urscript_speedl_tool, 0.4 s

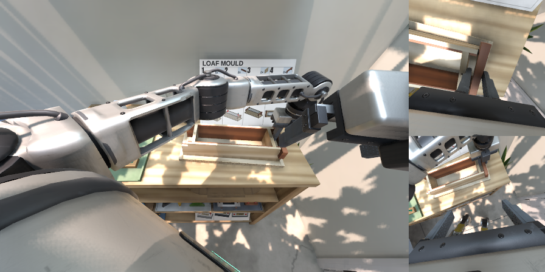R 187 163 129, 7 91 40, 99 0 -17, 110. L 284 388 342, 0 100 2, 100 1 -8, 25. Base. Head 30 48. Camera 481, 0 74 67, 100 0 0

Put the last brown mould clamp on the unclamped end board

speedl(in_tool([0.000, 0.000, 0.000, 0.00, 0.00, 0.00]), a=5) # right
rq_move(0) # right
speedl(in_tool([0.004, -0.077, -0.088, 0.00, 0.00, 0.01]), a=5) # left
rq_move(198) # left
set_base([0.000, 0.000, 0.000])
set_head([0.00, 0.00])
